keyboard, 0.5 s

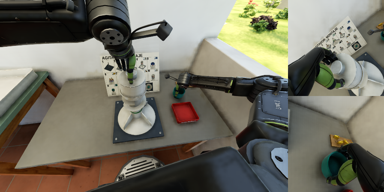R 258 537 497, 1 100 0, 51 0 86, 75, tips 15 5 125, 21 94 126, 4 95 125, -12 91 121, -27 92 108. L -51 234 308, 0 100 0, 8 0 -100, 60, tips 15 -10 125, 21 -84 126, 4 -84 125, -12 -85 122, -27 -83 111. Camera 583, 0 77 64, 100 0 0

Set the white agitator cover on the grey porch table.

R> a1 x4 thumb 0 -37 5 index 1 17 -1 middle 0 15 1 ring -1 7 0 L> s1 x10 thumb 0 -5 0 index 0 4 0 middle 0 6 0 ring 0 6 0
